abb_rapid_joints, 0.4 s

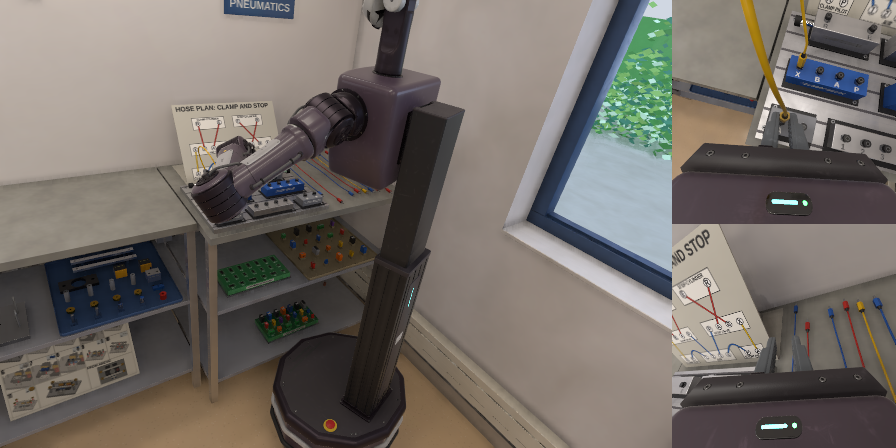R joints -19 42 7 114 -16 -34 -107, 547 -363 983, 85 -3 -52, -23 -92 -32, 22. L joints 23 62 -48 126 -47 -51 103, 452 186 943, 56 -10 -82, -17 -98 0, 13. Torso joints 815. Base. Camera -458 1032 1612, 43 -75 -51, -82 -56 14
T_ROB_R: MoveAbsJ [-19.1,42.3,6.9,114.3,-16.2,-33.5,-107.3], vmax, fine, tool0;
T_ROB_R: g_MoveTo 21.6;
T_ROB_L: MoveAbsJ [22.9,62.0,-47.9,126.1,-46.6,-50.8,103.3], vmax, fine, tool0;
T_ROB_L: g_MoveTo 12.6;
Set_torso [814.7];
Set_base [0.0,0.0,0.0];

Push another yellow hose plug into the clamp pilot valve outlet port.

T_ROB_R: MoveAbsJ [-2.0,42.6,-10.8,100.2,-2.7,-43.5,-123.4], vmax, fine, tool0;
T_ROB_L: MoveAbsJ [22.8,62.1,-47.9,126.2,-46.4,-50.8,103.2], vmax, fine, tool0;
T_ROB_L: g_MoveTo 0.0;
